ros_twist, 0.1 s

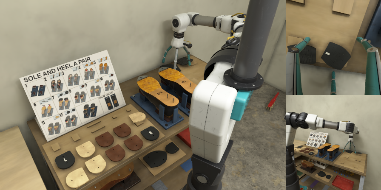R 446 -668 40, 0 0 -100, 63 77 0, 175, tips 0 -96 200, 84 48 199, -83 48 200. Base. Camera -67 510 823, 42 -66 -62, -84 -54 0

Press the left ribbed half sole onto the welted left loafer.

twist: {linear: {x: 0.000, y: -0.001, z: -0.026}, angular: {x: 0.00, y: 0.00, z: 0.00}}
gripper: {position: 0.175}
thumb: {thumb_x: 0.000, thumb_y: 0.000, thumb_z: 0.000}
index: {index_x: 0.000, index_y: 0.000, index_z: 0.000}
middle: {middle_x: 0.000, middle_y: 0.000, middle_z: 0.000}
cmd_vel: {linear: {x: 0.000, y: 0.000}, angular: {z: 0.00}}
